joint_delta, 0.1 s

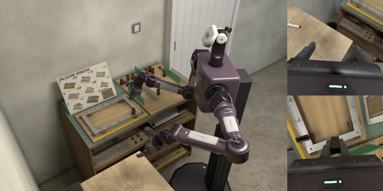R joints 5 1 15 101 0 -83 -36, 539 -351 127, 38 -10 -92, 31 -92 23, 23. L joints 117 92 -127 128 -42 -9 90, 474 274 265, 56 -32 -77, -50 -87 0, 110. Torso joints 890. Base. Camera 502 1242 1425, -3 -78 -63, -100 5 -2

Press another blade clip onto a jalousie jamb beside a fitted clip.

R567506429424503446522477 L500501500500500500499500 B500500500
